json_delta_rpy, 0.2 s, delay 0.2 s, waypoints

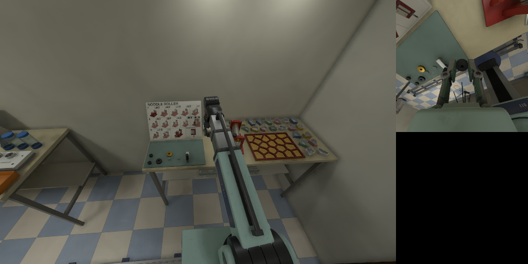R 633 59 193, 0 1 -100, -50 -87 -1, 25. Base. Camera 37 165 791, 72 -5 -69, -6 -100 0

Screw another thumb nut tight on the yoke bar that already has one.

{"arm": {"position": {"x": 0.4, "y": -101.0, "z": 20.7}, "rotation": {"roll": -0.3, "pitch": 0.0, "yaw": -0.5}, "grip": 0.15}}
